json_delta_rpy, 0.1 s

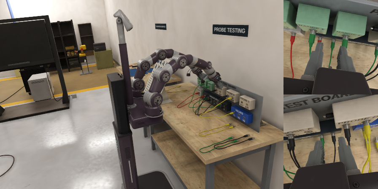R 661 -69 278, 55 0 -84, 0 -100 0, 28. L 661 187 277, 54 -1 -84, -1 -100 1, 28. Base. Camera -334 -1408 867, 24 90 -35, 95 -29 -10

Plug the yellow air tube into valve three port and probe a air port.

{"base": {"forward": 2.3, "left": -25.5, "turn_left": 0.0}}
